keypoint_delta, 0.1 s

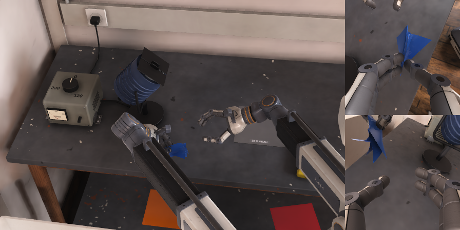R 33 1366 1214, -90 43 2, -14 -34 93, 40, tips 0 -29 145, 12 28 146, -12 28 146. L -95 1345 1130, 43 82 37, 18 32 -93, 0, tips 0 11 148, 12 -6 148, -12 -7 147. Camera 1453, -4 73 69, 100 6 0

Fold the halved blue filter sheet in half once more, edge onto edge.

R500500500501502495499499504t500500500i500500500m500500500 L502501496496500508496498508t500490496i500506497m500506498
